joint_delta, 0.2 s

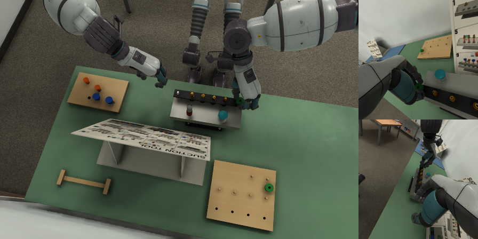R joints 140 66 -95 119 117 -62 -31, 610 -184 956, 0 0 -100, 17 99 0, 40, tips 22 28 153, 34 89 154, 9 88 155. L joints -21 139 62 131 76 -93 128, 624 156 925, 0 0 -100, -74 -67 0, 19, tips 23 -36 153, 34 -75 155, 10 -78 154. Torso joints 279. Base. Camera 1052 36 1772, -35 -10 -93, -19 98 -3

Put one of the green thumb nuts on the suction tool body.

R502499501499501498501499t500500500i499500500m500500500 L508461494525446564378485t501485496i498509497m500506498 T498 B500500500
